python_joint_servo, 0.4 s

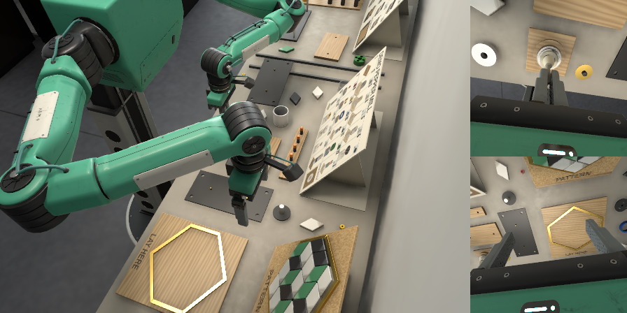R joints 96 63 -89 102 -86 96 -141, 572 -384 301, 0 0 -100, 0 -100 0, 110. L joints 64 18 -92 127 64 -97 108, 323 -3 112, 0 0 -100, 0 -100 0, 5. Torso joints 775. Base. Camera 764 -790 975, -31 57 -77, 92 37 -10
right.servo_j([1.668, 1.100, -1.549, 1.774, -1.508, 1.668, -2.463])
right.gripper.move(0.110)
left.servo_j([1.111, 0.311, -1.597, 2.222, 1.120, -1.702, 1.888])
left.gripper.move(0.005)
torso.move(0.775)
base.move(0.000, 0.000, 0.000)

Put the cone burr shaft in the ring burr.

left.servo_j([1.103, 0.310, -1.607, 2.216, 1.105, -1.695, 1.885])
left.gripper.move(0.000)
